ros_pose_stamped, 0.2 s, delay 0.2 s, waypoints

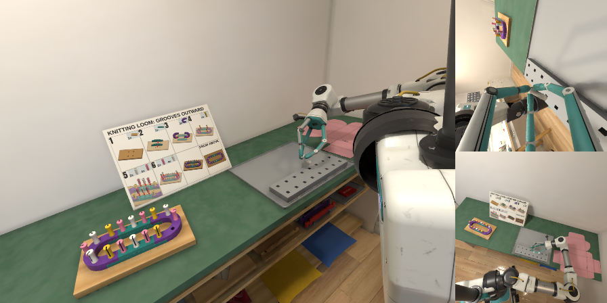R 287 -414 895, 10 84 -54, -54 -41 -73, 8, tips 0 -9 198, 10 5 199, -10 4 199. Base. Camera 159 288 1271, 48 -76 -44, -87 -49 -11
pose: {position: {x: 0.2868, y: -0.4140, z: 0.8947}, orientation: {x: -0.835, y: 0.271, z: 0.095, w: 0.469}}
gripper: {position: 0.0078}
thumb: {thumb_x: 0.0000, thumb_y: -0.0086, thumb_z: 0.1981}
index: {index_x: 0.0103, index_y: 0.0047, index_z: 0.1988}
middle: {middle_x: -0.0102, middle_y: 0.0041, middle_z: 0.1987}
base: {forward: 0.0000, left: 0.0000, turn_left: 0.000}

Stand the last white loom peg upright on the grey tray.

pose: {position: {x: 0.2555, y: -0.4130, z: 0.8927}, orientation: {x: -0.759, y: 0.277, z: -0.102, w: 0.581}}
gripper: {position: 0.0000}
thumb: {thumb_x: 0.0000, thumb_y: -0.0055, thumb_z: 0.1971}
index: {index_x: 0.0018, index_y: 0.0011, index_z: 0.1957}
middle: {middle_x: -0.0002, middle_y: 0.0021, middle_z: 0.1957}
base: {forward: -0.0001, left: 0.0009, turn_left: -0.001}
